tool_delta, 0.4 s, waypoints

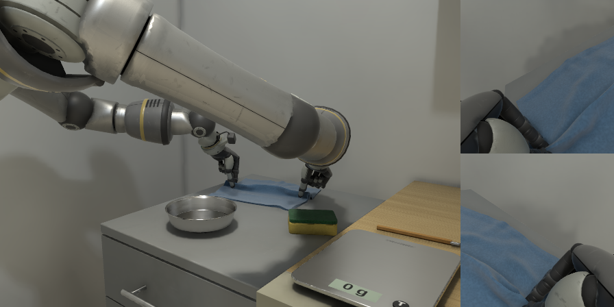R 183 307 994, -30 94 15, 47 1 88, 0, tips 13 31 106, 14 43 105, 5 37 53, -8 35 48, -18 34 44. L 10 308 1083, 15 98 -9, -47 -1 -88, 0, tips 13 -32 105, 14 -43 105, 5 -37 55, -8 -34 49, -18 -34 45. Camera 1046, 0 20 98, 100 0 0

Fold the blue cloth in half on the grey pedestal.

R508500476500500500500t500511497i501492497m500500501r499501500l500501501 L505501476500500500500t501484494i503515494m500499498r500499498l500499498
